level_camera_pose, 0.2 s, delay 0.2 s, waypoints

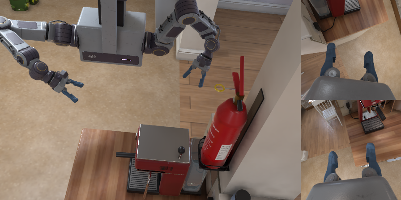R -228 981 891, 83 54 -10, -12 1 -99, 72. L 277 983 1006, -38 81 -45, -79 -2 62, 72. Base. Camera 2200, 6 75 66, 100 -8 0
R443745473583554490488501401072 L569746501462581455421498562072 B500500500

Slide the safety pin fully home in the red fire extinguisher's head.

R443736473 L569737501
